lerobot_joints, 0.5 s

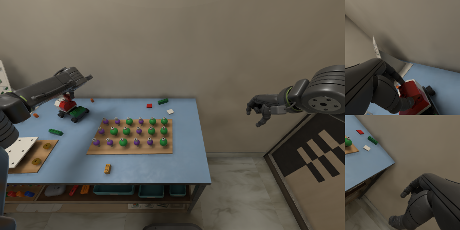R joints 88 81 -72 134 75 -74 44, 432 -270 204, 0 -1 -100, 99 17 -1, 26, tips 13 13 105, 13 66 105, 5 37 62, -8 33 56, -18 33 50. L joints 89 46 -101 58 38 -76 93, 660 519 123, 12 31 -94, -35 -88 -33, 16, tips 12 -20 104, 12 -59 105, 5 -38 53, -8 -35 47, -18 -35 43. Torso joints 635. Base. Head 0 46. Camera 135 0 526, 70 0 -72, 0 -100 0
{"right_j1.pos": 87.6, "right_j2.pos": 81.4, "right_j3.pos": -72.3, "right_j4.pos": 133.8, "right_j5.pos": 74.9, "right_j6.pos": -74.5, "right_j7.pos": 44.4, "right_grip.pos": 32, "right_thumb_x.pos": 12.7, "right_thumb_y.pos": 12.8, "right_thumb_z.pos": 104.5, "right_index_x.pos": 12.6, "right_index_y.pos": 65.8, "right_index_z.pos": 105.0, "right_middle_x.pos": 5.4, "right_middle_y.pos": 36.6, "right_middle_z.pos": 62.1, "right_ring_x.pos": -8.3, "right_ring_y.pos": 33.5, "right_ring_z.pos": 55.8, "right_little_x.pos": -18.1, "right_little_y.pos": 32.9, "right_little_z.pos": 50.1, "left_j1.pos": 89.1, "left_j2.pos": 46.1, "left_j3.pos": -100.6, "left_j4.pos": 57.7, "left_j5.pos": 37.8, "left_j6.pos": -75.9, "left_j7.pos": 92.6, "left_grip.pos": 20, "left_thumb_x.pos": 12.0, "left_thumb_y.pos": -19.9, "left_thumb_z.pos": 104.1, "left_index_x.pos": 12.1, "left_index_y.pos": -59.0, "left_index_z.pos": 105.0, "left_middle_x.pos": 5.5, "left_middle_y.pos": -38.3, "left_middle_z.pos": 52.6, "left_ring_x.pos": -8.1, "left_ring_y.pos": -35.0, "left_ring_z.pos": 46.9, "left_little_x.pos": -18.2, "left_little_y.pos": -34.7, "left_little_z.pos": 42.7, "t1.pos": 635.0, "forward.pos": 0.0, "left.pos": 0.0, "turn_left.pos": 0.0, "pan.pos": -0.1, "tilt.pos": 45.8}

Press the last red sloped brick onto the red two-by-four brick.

{"right_j1.pos": 87.6, "right_j2.pos": 81.4, "right_j3.pos": -72.3, "right_j4.pos": 133.8, "right_j5.pos": 74.9, "right_j6.pos": -74.5, "right_j7.pos": 44.4, "right_grip.pos": 32, "right_thumb_x.pos": 12.7, "right_thumb_y.pos": 12.9, "right_thumb_z.pos": 104.6, "right_index_x.pos": 12.9, "right_index_y.pos": 64.9, "right_index_z.pos": 105.3, "right_middle_x.pos": 4.9, "right_middle_y.pos": 36.6, "right_middle_z.pos": 61.9, "right_ring_x.pos": -8.4, "right_ring_y.pos": 33.4, "right_ring_z.pos": 55.2, "right_little_x.pos": -17.9, "right_little_y.pos": 32.9, "right_little_z.pos": 49.6, "left_j1.pos": 87.8, "left_j2.pos": 47.1, "left_j3.pos": -101.1, "left_j4.pos": 59.2, "left_j5.pos": 35.7, "left_j6.pos": -75.2, "left_j7.pos": 95.8, "left_grip.pos": 1, "left_thumb_x.pos": 13.5, "left_thumb_y.pos": -33.1, "left_thumb_z.pos": 101.1, "left_index_x.pos": 14.0, "left_index_y.pos": -45.8, "left_index_z.pos": 101.9, "left_middle_x.pos": 5.5, "left_middle_y.pos": -38.3, "left_middle_z.pos": 52.5, "left_ring_x.pos": -8.2, "left_ring_y.pos": -34.3, "left_ring_z.pos": 47.5, "left_little_x.pos": -18.0, "left_little_y.pos": -34.8, "left_little_z.pos": 42.6, "t1.pos": 635.0, "forward.pos": -0.1, "left.pos": 0.0, "turn_left.pos": 0.0, "pan.pos": -0.1, "tilt.pos": 45.8}
